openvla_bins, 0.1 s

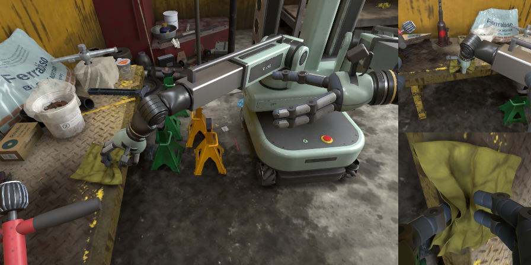R -257 91 723, -58 60 55, -81 -42 -40, 18, tips 0 -18 146, 12 17 146, -12 17 147. L 158 -74 460, -96 2 29, 20 -67 71, 126, tips 0 75 145, 12 -74 147, -12 -74 147. Camera 1024, -4 -73 -68

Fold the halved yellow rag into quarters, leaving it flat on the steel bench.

129 128 128 128 128 128 19 128 130 128 128 126 128 128 127 128 128 128 128 128 128 128 255 128 128 128 128 128 128 128 128 128
